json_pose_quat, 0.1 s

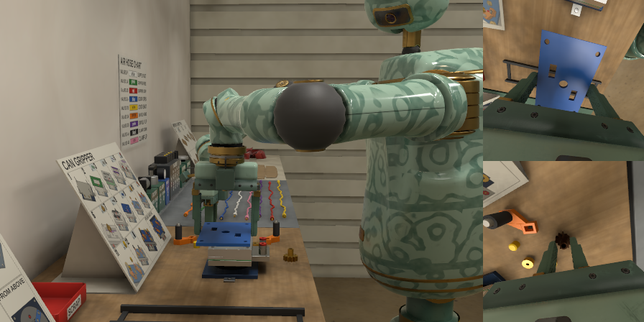R 520 -274 33, 1 0 -100, -14 -99 0, 25. L 427 199 148, 1 2 -100, -100 -4 -1, 92. Base. Camera 324 1140 384, 8 -99 -12, -100 -8 0
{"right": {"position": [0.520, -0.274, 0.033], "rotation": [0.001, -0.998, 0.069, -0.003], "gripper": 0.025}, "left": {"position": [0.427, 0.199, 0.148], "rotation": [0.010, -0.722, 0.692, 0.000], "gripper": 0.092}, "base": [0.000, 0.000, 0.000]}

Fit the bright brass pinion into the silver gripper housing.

{"right": {"position": [0.504, -0.260, 0.048], "rotation": [0.001, -0.998, 0.060, -0.003]}, "left": {"position": [0.426, 0.200, 0.148], "gripper": 0.081}}
